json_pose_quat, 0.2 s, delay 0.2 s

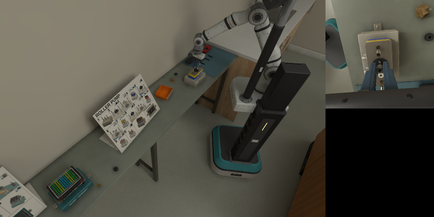R 163 511 1030, 1 0 -100, 53 85 0, 12. Base. Camera -1085 603 1947, 65 8 -75, 13 -99 0
{"arm": {"position": [0.163, 0.511, 1.030], "rotation": [0.004, 0.278, 0.961, -0.001], "gripper": 0.012}, "base": [0.000, 0.000, 0.000]}

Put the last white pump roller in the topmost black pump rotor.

{"arm": {"position": [0.163, 0.512, 1.013], "rotation": [0.004, 0.278, 0.961, 0.000], "gripper": 0.000}}
